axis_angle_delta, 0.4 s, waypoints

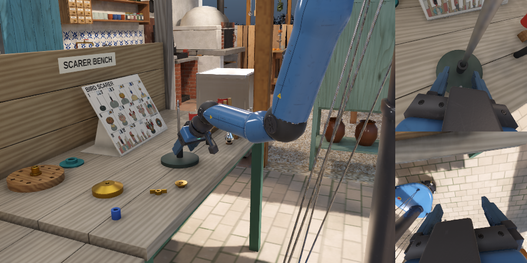R 242 -703 126, 0 0 -100, 0 -100 0, 94. L 542 -136 58, 58 -40 -71, -56 -83 0, 55. Base. Camera 77 982 464, 33 -90 -27, -94 -34 -2

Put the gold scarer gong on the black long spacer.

right position: 0.0 0.0 0.0
left position: -2.3 6.4 1.4; rotation: 0.01 0.00 1.00 2.5; gripper: 8.5
